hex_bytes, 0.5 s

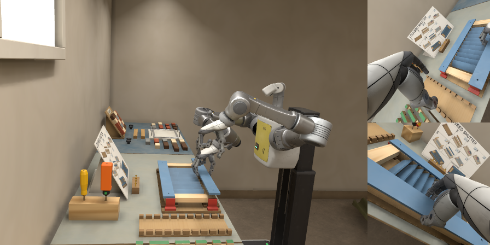R 136 545 1540, 0 100 0, -99 -1 -12, 47, tips 13 18 134, 26 80 136, 7 81 135, -11 47 61. L 122 342 1201, 1 100 0, 92 -1 -39, 44, tips 12 -9 132, 16 -93 134, 7 -47 80, -11 -43 71. Base. Camera 1475, 1 18 98, 100 -6 0

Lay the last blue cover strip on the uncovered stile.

7EC801890800800800B0880080080080080080080080080080080080080080080080080080091F800800800800800800800800800800800800800800800
